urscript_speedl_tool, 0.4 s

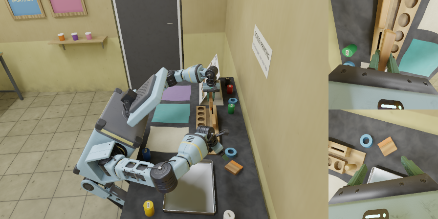R 222 952 908, 43 88 21, 41 2 -91, 96. L 247 931 1392, 0 100 -1, -99 0 12, 22. Base. Camera 1112, -5 58 81, 100 9 0

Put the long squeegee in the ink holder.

speedl(in_tool([0.013, -0.007, 0.039, -0.33, -0.02, 0.62]), a=5) # right
rq_move(31) # right
speedl(in_tool([-0.058, -0.031, 0.053, 0.00, 0.00, 0.00]), a=5) # left
rq_move(255) # left
set_base([0.000, 0.000, 0.000])
